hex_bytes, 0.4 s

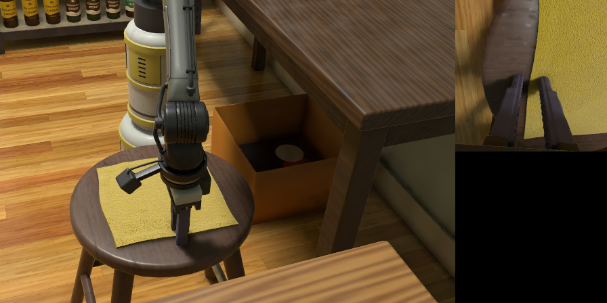R -34 653 643, -2 99 14, -33 -14 94, 21. Camera 1137, 4 60 80, 100 -7 0

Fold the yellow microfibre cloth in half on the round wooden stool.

805802800800800800FE5
